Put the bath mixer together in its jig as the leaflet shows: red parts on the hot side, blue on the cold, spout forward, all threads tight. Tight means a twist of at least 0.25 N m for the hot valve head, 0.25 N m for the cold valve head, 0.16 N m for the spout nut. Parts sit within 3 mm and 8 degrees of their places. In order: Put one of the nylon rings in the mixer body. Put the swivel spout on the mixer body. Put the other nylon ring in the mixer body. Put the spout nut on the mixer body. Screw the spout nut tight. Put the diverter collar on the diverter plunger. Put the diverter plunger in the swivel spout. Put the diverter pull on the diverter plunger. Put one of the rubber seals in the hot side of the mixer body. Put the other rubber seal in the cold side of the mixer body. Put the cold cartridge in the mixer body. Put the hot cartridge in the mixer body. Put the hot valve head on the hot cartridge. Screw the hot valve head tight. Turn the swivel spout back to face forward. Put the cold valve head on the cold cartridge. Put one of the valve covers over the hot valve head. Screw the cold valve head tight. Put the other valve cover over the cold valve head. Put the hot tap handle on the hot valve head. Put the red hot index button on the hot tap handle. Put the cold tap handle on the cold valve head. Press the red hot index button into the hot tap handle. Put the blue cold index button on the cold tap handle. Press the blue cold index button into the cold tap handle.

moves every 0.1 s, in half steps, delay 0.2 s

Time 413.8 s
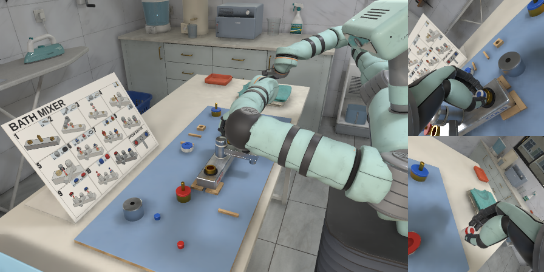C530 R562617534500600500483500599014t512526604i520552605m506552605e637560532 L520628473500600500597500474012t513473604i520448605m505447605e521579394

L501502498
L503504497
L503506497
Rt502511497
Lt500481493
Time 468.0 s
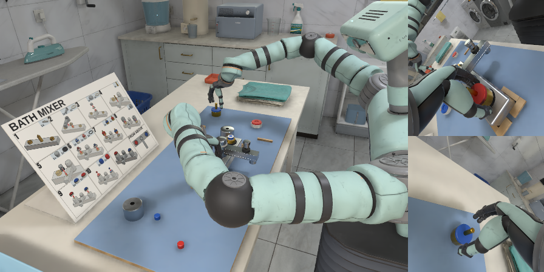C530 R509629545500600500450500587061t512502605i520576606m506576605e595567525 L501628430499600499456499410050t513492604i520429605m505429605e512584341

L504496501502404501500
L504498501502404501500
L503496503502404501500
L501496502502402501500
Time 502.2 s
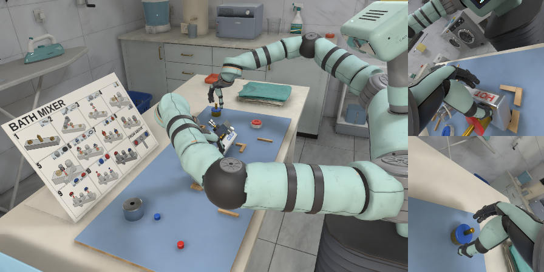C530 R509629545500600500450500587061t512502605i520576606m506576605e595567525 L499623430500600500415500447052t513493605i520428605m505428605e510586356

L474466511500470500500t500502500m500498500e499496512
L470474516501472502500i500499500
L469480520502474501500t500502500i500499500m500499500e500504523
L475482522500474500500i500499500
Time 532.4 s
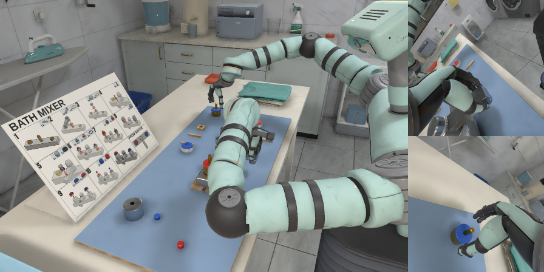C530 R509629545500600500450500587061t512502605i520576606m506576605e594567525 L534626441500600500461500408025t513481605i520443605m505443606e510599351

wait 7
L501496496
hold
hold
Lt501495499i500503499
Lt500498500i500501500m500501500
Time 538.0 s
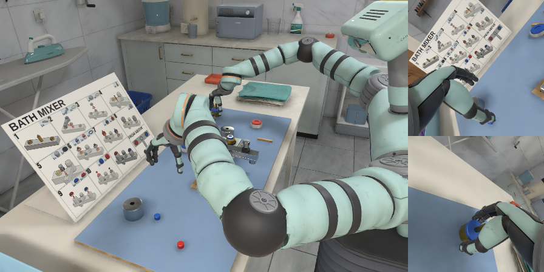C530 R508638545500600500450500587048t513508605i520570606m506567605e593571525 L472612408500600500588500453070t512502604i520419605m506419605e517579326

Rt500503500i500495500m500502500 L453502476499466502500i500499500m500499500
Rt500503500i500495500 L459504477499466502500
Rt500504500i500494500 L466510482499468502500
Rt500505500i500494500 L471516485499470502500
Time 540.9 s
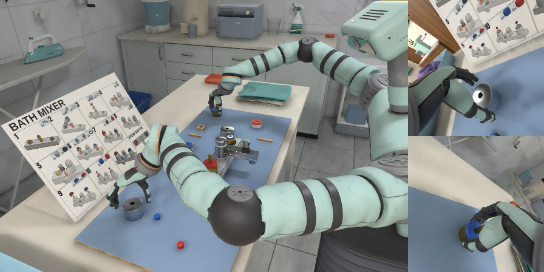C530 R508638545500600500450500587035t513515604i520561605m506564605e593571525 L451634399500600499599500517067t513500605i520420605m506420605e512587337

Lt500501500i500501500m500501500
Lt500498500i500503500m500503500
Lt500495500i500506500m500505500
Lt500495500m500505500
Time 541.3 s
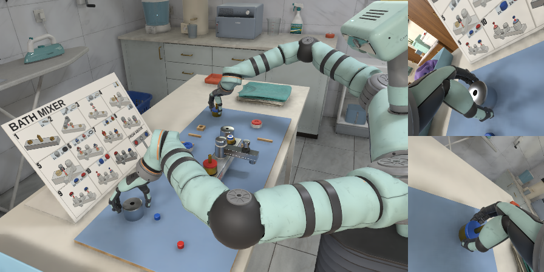C530 R508638545500600500450500587035t513515604i520561605m506564605e593571525 L451636399500600499599500517060t513496605i520424605m506424605e512588337

Lt500496500i500505500m500505500
Lt500496500i500505500m500505500
Lt500496500i500505500m500505500
Lt500501500i500501500m499500500
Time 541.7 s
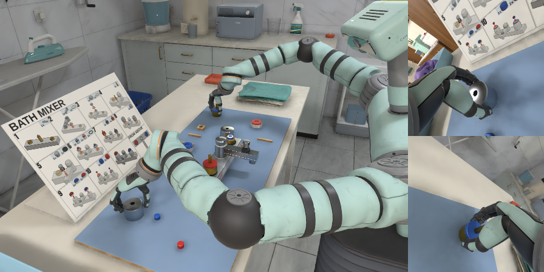C530 R508638545500600500450500587035t513515604i520561605m506564605e593571525 L451636399500600499599500517049t513491605i520430605m506429605e512588337

Lt500494500i499502500m500502500
Lt501487499i499505500m500505499
Lt501482498i499507500m500508499
Lt501484498
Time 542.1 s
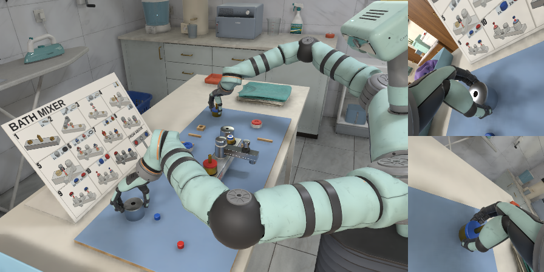C530 R508638545500600500450500587035t513515604i520561605m506564605e593571525 L451636399500600499599500517046t513490605i520432605m505431605e512588337

Lt501483497i499509499m500509498
hold
Lt500484497
hold
hold
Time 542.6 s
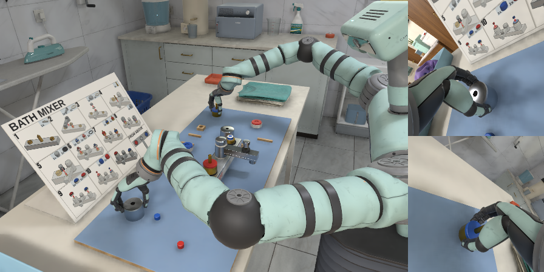C530 R508638545500600500450500587035t513515604i520561605m506564605e593571525 L451636399500600499599500517044t513489605i520432605m505431605e512588337

hold
hold
R502480499 L502478499
R502462499t502512498 L502460499
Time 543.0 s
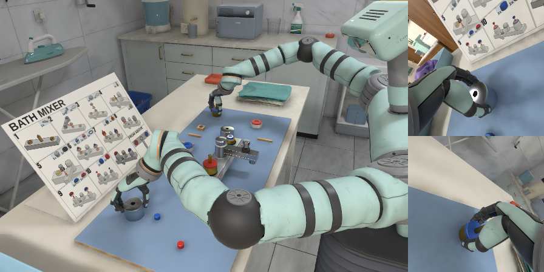C530 R508638545500600500450500587035t513515604i520561605m506564605e593571525 L451636399500600499599500517044t513489604i520432605m505431605e512588337

R504452493 L506454500
R505450483500498500500 L513454500
R507444469500488500500t502514498m500495499 L519452499
R509440457500476500500t501516497i499491498m500494498 L525452499
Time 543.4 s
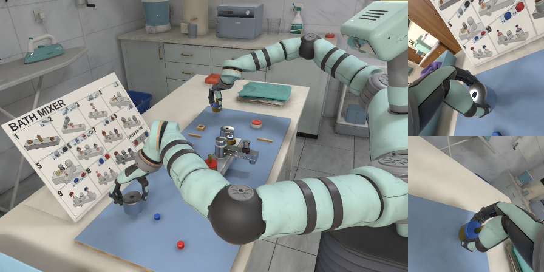C530 R508630544500600500450500586035t514514605i520561605m506564605e594568525 L451629399500600499599500517043t513488604i520433605m505431605e512586337

R510442445500472500500t501517496i499490498 L532450499
R513446435500472500500m499493498 L536452498
R512458433498470499500i498490498 L540454499
R511474434498466499500 L544456500
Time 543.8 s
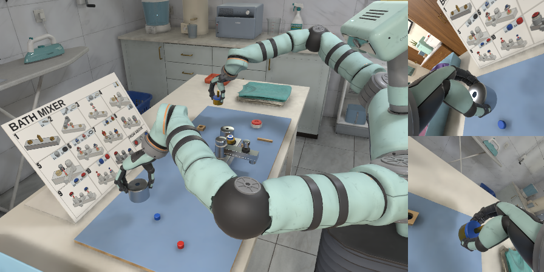C530 R510618534500600501436499576034t514515604i521561605m506563605e599561525 L457619399499600499599501517043t513488604i520433605m505431605e514580335

R511488434500466500500 L549462504501498498500
R509494434500466500500 L553464505501494498500
R509496434498466499500 L557468506498494499500
R511494434498466499500 L561470505498494499500
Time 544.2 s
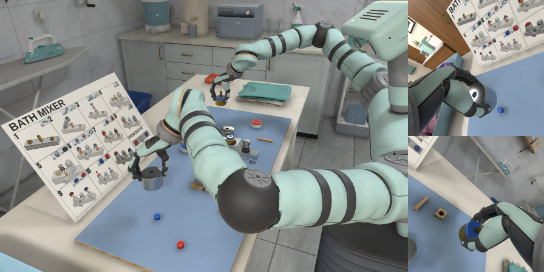C530 R512614519499600501418499558034t514515604i520561605m505563605e603558526 L467611400500600500598500518043t513488604i520433605m505431605e515575333

R512494437498466499500 L563470506501494498500
R512496439498468499500t500516497 L563470506501494498500
R510496436500466500500 L563472506498494499500
R510498436500466500500 L557474506498494499500
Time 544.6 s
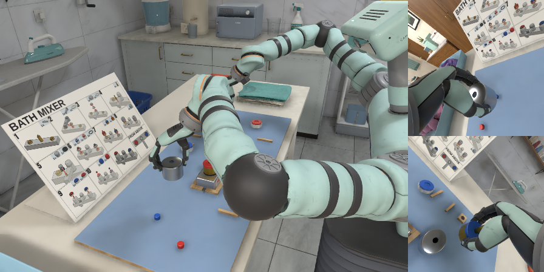C530 R514614505500600500406499535034t514515604i520561605m505563605e605558526 L480604401499600500597501523043t513488604i520433605m505431605e517568332

R512498437498466499500 L534482504
R513498435498466499500 L512492501501500498500
R512498439498466499500
R511498443500468500500
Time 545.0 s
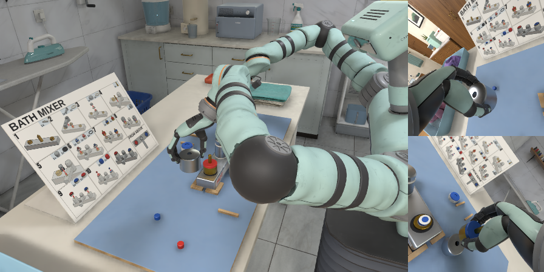C530 R517614491500600500400500510034t514515604i520560605m505563605e604558526 L489600403499600499597501526043t513488604i520433605m505431605e519562333

R509504448500472500500
R509510455498476499500t499516497m501494499
R507514462498478499500e483506495
R505516470500478500500
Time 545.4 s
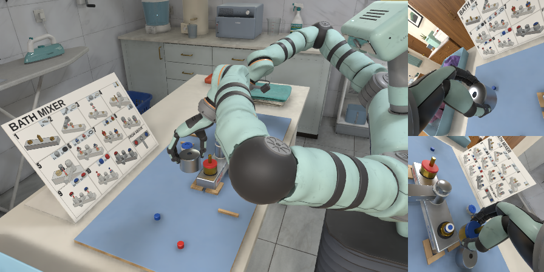C530 R518615479500600500401500486034t513515604i520560605m505563605e602559525 L489601403500600499597500525043t513488604i520433605m505431605e519562333

R504518480500486500500
R503522488
R504522493
R503522497t502516497m500493498
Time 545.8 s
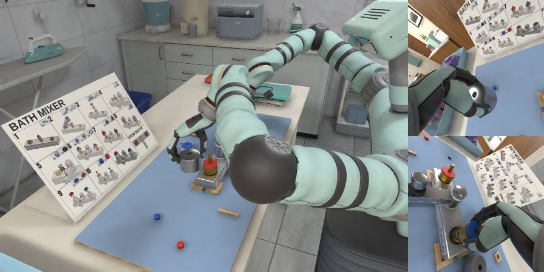C530 R519620473500600500403500474034t512515604i520560605m506564605e598561524 L489601403500600499597500525043t513488604i520433605m505431605e519562333

hold
R502500501
hold
hold
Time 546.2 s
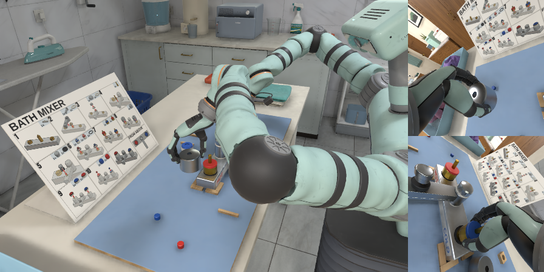C530 R519624472500600500403500474034t512515604i520560605m506564605e597562525 L489601403500600499597500525043t513488604i520433605m505431605e519562333

R502496499
hold
hold
Rt503517497 L504496501
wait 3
R501498498501500502500
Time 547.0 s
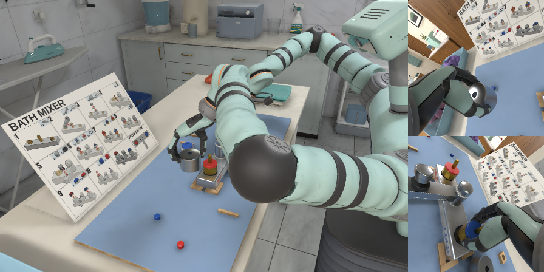C530 R519624472500600500403500474034t513515604i520560605m506563605e597562525 L489601403500600499597500525043t513488604i520433605m505431605e519561333

R499498496503500505500
R502498494503500503500
R501498496503500503500
hold
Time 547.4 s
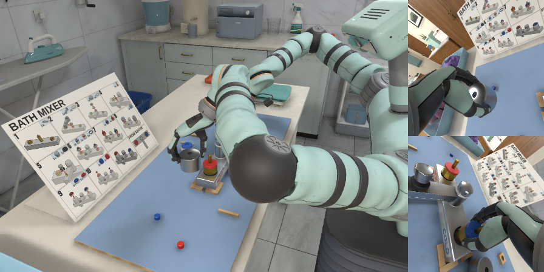C530 R519624472498600501403499474034t514515604i520560605m506563605e597562524 L489601403500600499597500525043t513488604i520433605m505431605e519561333

R502498499
hold
R502496499
hold
hold
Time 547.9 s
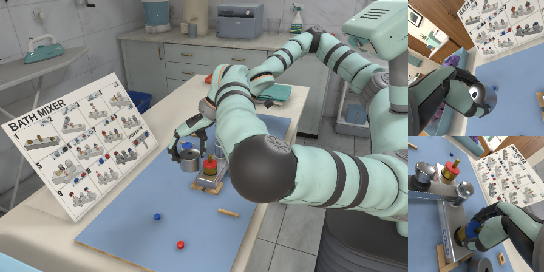C530 R518624472497600502403498474034t514515604i520560605m506563605e597562524 L489601403500600499597500525043t513488604i520433605m505431605e519561333

R502498499t500516497
R502502499
R502502499
R502502499
Lt499484498i500507499
hold
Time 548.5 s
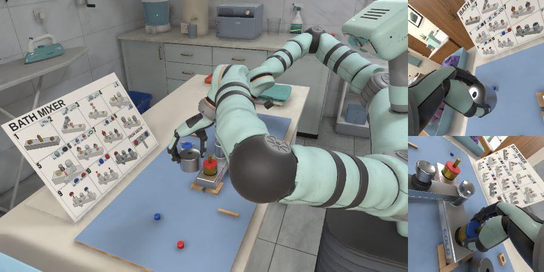C530 R518625472497600502403498474034t513515604i520560605m506563605e596562524 L489601403500600499597500525043t513488604i520433605m505431605e519561333

hold
R502498499
R504496499
Lt502483497
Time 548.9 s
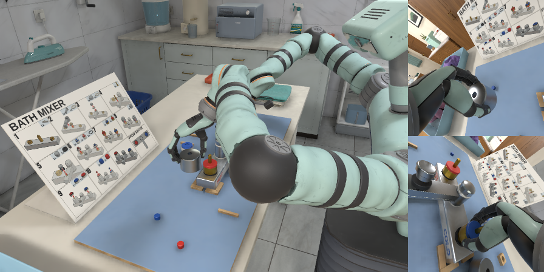C530 R518625471497600502403498474034t512515604i520560605m506563605e596562524 L489601403500600499597500525043t511489604i520434605m506431605e519562333

hold
hold
R502498501
R502500501
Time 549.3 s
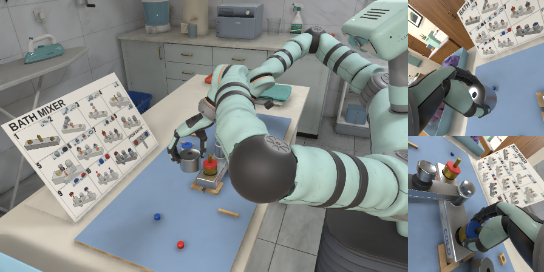C530 R519625471497600502403498474034t512515604i520560605m506563605e596562524 L489601403500600499597500525043t511488604i520434605m506431605e519561333

R502500501
hold
Rt502516497
R502496499
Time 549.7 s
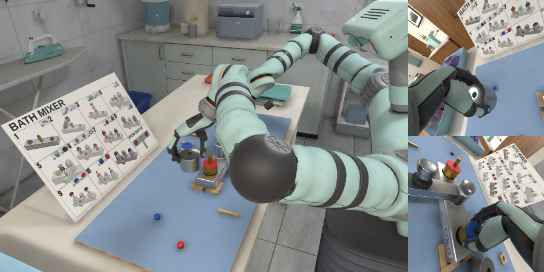C530 R519626472497600502403498474034t512515604i520560605m506563605e596563524 L489600403500600499597500525043t512488604i520434605m506431605e519561333

Lt502484497
hold
R502498499
R502500499
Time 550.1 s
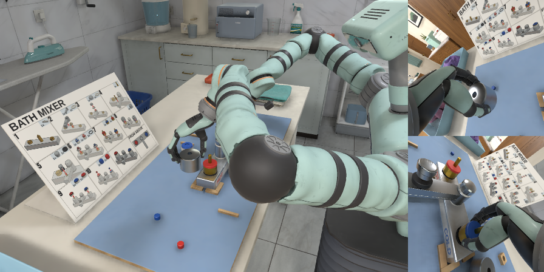C530 R519626472497600502403498474034t513515604i520560605m506563605e596563524 L489601403500600499597500525043t512488604i520434605m506431605e519561333

R502500499
R502500501
hold
hold
